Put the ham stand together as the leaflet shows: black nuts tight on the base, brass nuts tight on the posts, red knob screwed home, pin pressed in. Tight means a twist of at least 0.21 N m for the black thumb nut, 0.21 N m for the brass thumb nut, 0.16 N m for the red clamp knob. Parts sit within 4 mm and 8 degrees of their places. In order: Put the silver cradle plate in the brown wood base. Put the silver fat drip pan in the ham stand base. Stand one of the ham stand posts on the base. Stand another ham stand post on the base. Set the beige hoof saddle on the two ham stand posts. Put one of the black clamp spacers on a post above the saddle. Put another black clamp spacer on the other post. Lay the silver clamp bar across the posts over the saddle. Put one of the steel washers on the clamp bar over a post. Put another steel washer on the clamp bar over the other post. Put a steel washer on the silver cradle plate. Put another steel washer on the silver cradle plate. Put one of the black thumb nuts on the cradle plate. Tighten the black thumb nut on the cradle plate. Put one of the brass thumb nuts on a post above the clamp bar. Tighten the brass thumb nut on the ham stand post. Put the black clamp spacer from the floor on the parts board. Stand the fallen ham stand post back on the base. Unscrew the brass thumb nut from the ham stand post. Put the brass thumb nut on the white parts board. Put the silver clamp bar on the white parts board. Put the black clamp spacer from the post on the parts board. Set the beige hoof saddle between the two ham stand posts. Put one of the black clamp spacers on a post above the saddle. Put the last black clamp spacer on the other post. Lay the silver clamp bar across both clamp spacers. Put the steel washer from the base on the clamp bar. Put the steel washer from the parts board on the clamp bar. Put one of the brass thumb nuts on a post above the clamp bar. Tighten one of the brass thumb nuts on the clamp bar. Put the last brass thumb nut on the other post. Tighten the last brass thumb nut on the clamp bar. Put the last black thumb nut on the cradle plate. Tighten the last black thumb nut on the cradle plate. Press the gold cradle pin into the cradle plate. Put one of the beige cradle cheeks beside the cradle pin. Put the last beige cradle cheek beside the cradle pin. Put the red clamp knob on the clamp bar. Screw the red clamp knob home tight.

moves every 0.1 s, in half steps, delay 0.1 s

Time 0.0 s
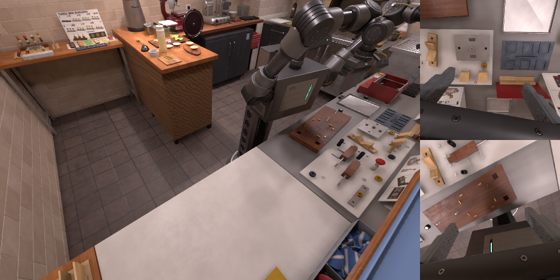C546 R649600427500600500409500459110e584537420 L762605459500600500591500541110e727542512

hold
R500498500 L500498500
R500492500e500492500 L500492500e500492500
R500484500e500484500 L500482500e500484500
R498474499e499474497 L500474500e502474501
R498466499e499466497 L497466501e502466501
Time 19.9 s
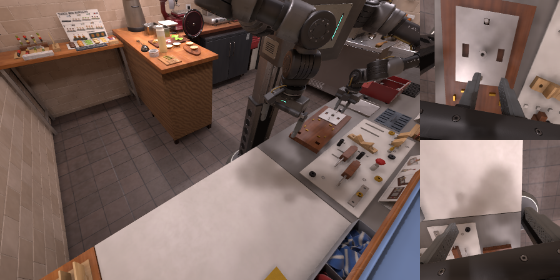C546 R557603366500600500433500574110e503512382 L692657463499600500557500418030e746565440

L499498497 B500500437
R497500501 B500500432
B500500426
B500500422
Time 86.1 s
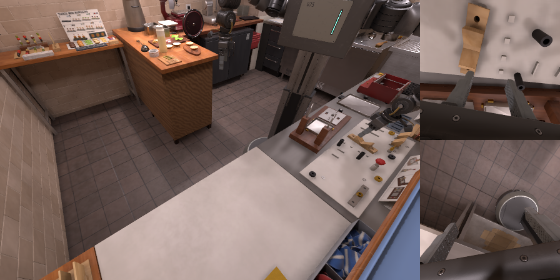C546 R518603500500600500523500597110e501512554 L703660417491598516411499454052e756549405

L541540506480504490500
L516532502
L501518498
hold
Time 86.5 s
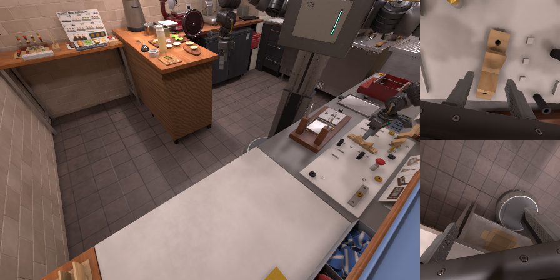C546 R518603500500600500523500597110e501512554 L713667419499600500410500457052e758553407

hold
hold
L499510502498500499500
L499522502
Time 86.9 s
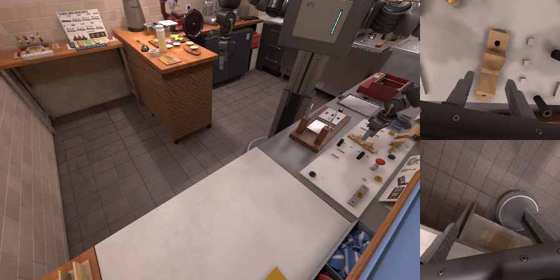C546 R518603500500600500523500597110e501512554 L713668419500600500410500457052e757553407

L499532502
L500532500
L500530500
L500530500
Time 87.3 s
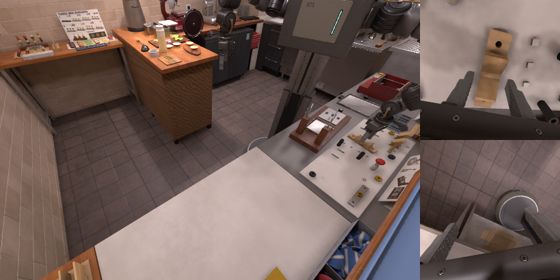C546 R518603500500600500523500597110e501512554 L713673419500600500410500457052e754556405

L500528500
L500524500e492518499
L500514500e497514503
Le502508505
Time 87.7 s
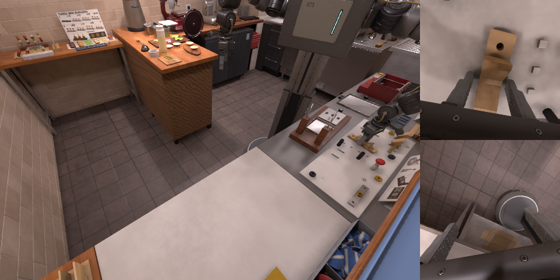C546 R518603500500600500523500597110e501512554 L713678419500600500410500457052e752560404

hold
L500498500500500500460
L502498501500500500460
L500500500500500500460
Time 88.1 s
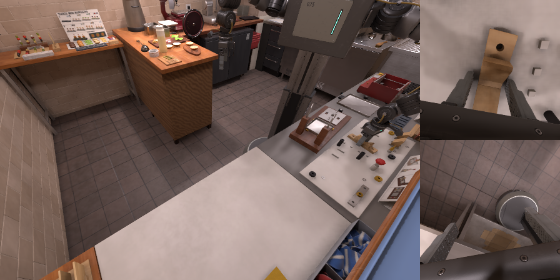C546 R518603500500600500523500597110e501512554 L713679419500600500410500457052e752561405

L500500500500500500460
L500500500500500500464
hold
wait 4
L500482500
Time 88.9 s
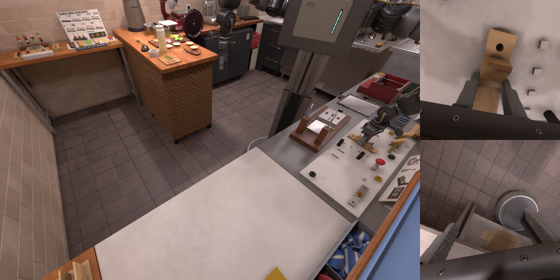C546 R518603500500600500523500597110e501512554 L713679419500600500410500457035e752561405

L497462501
L480436501
L458418502500498500500
L430408502501494498500
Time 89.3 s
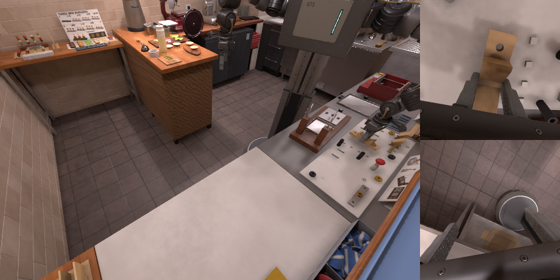C546 R519603500500600500523500597110e501512554 L711670419500600500410500457035e755557406

L409404501501492498500
L396402500500490500500e413490438
L396404500500490500500
L396404500501490498500e373466426
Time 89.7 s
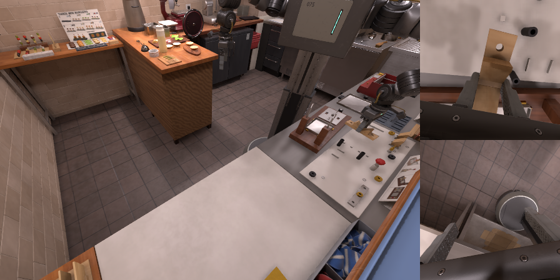C546 R518603500500600500523500597110e501512554 L694652419499600500412499452035e747555399

L398408501501492498500e357436428
L417426502501494498500e348392438
L440448503501494498500e356356462
L457460500e365348486
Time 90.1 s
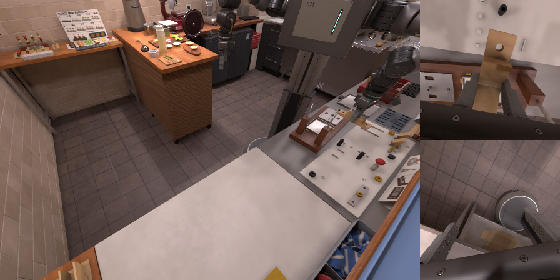C546 R518603500500600500523500597110e501512554 L676636420500600500415500447035e722543386

L463462496500496500500e393380503
L460460497500496500500e425416510
L439450501500494500500e425430514
L412436503500492500500e427444513
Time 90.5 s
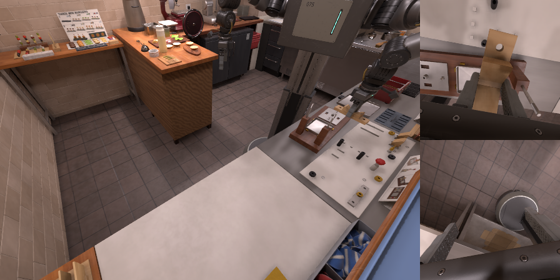C546 R518603500500600500523500597110e501512554 L668629419500600500417500445035e700519385

L384434504500490500500e425470510
L371448503500488500500e426500506
L376474503500488500500e414508508
L389494502500488500500
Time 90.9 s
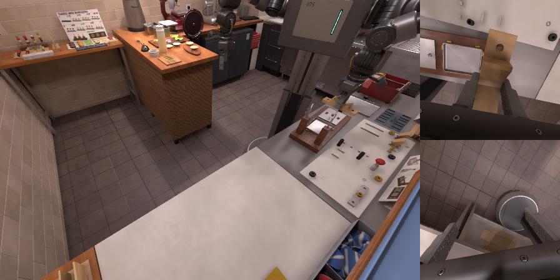C546 R518603500500600500523500597110e501512554 L646617420500600500421500439035e685512387

L424514501
L459526500
L487522501
hold
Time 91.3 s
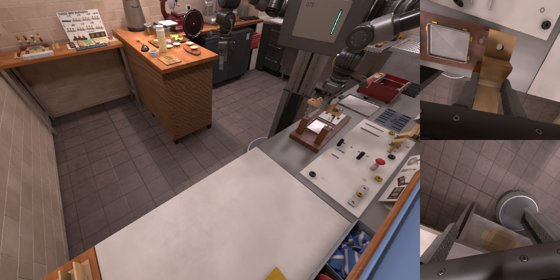C546 R518603500500600500523500597110e501512554 L632620420501600500423500436035e671515388

L503502499499498502500
hold
hold
L511502511
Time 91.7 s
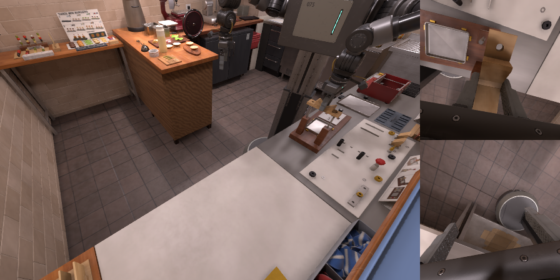C546 R518603500500600500523500597110e501512554 L632621420500600499424500435035e671516388

L521504522
L526508526
L524508521501498498500
L514510512
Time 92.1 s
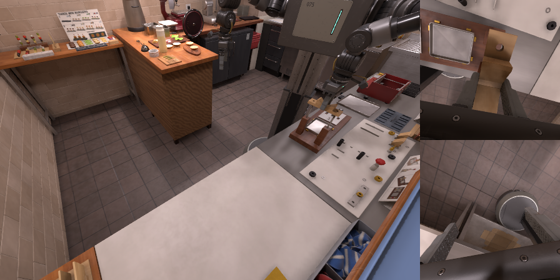C546 R518603500500600500523500597110e501512554 L636622423500600499424499435035e671517388

L505510504
L500510500
L500508500
hold
